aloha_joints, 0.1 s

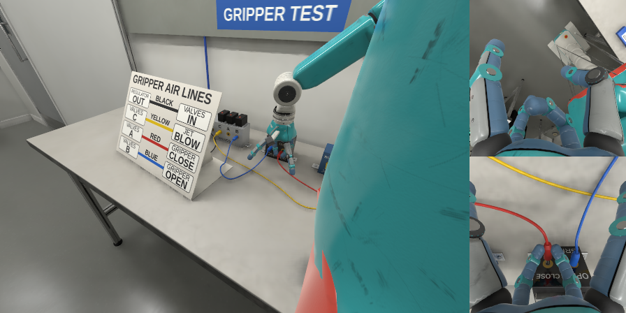R joints 9 84 -51 95 71 -50 64, 278 -574 59, 1 -8 -100, 72 -69 6, 96, tips 0 -95 109, 95 0 109, 0 15 126, -15 0 126. L joints 112 32 -58 74 -69 114 -16, 416 46 600, 0 0 -100, 0 -100 0, 50, tips 0 32 123, 73 0 123, 0 -32 123, 17 0 79. Torso joints 661. Base. Head -57 35. Camera 123 -74 412, 44 -69 -58, -84 -54 0
[1.960, 0.554, -1.014, 1.285, -1.208, 1.993, -0.279, 0.40, 0.000, 0.032, 0.123, 0.073, 0.000, 0.123, 0.000, -0.032, 0.123, 0.017, 0.000, 0.079, 0.153, 1.458, -0.885, 1.662, 1.246, -0.872, 1.112, 0.76, 0.000, -0.095, 0.109, 0.095, 0.000, 0.109, 0.000, 0.015, 0.126, -0.015, 0.000, 0.126, 0.661, 0.000, 0.000, 0.000, -0.999, 0.618]

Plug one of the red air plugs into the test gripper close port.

[1.960, 0.554, -1.014, 1.285, -1.208, 1.993, -0.279, 0.39, 0.000, 0.032, 0.123, 0.073, 0.000, 0.123, 0.000, -0.031, 0.123, 0.017, 0.000, 0.079, 0.151, 1.458, -0.886, 1.656, 1.248, -0.868, 1.104, 0.64, 0.000, -0.095, 0.108, 0.095, 0.000, 0.110, 0.000, 0.003, 0.121, -0.003, 0.000, 0.121, 0.661, 0.000, 0.000, 0.000, -0.998, 0.618]
